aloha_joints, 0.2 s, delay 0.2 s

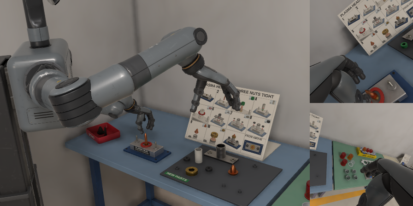R joints 49 92 -32 109 -99 71 -145, 542 -269 440, 0 0 -100, 100 0 0, 96, tips 17 -13 122, 29 106 123, 6 107 125, -18 107 121. L joints -23 44 -23 126 -10 -74 80, 405 335 117, 4 1 -100, -78 -63 -3, 35, tips 17 -21 123, 26 -73 125, 6 -73 124, -13 -40 66. Torso joints 817. Camera 230 -1270 853, 13 93 -35, 98 -16 -7
[-0.394, 0.768, -0.393, 2.203, -0.172, -1.288, 1.389, 0.37, 0.017, -0.021, 0.123, 0.026, -0.073, 0.125, 0.006, -0.073, 0.124, -0.013, -0.040, 0.066, 0.862, 1.599, -0.559, 1.910, -1.727, 1.233, -2.535, 1.00, 0.017, -0.013, 0.122, 0.029, 0.106, 0.123, 0.006, 0.107, 0.125, -0.018, 0.107, 0.121, 0.817]

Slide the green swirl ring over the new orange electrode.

[-0.104, 0.685, -0.474, 2.045, -0.108, -1.406, 1.353, 0.37, 0.017, -0.021, 0.123, 0.026, -0.073, 0.125, 0.006, -0.073, 0.124, -0.013, -0.041, 0.066, 0.862, 1.601, -0.558, 1.910, -1.725, 1.233, -2.535, 1.00, 0.017, -0.013, 0.122, 0.029, 0.106, 0.124, 0.006, 0.107, 0.125, -0.018, 0.107, 0.121, 0.816]
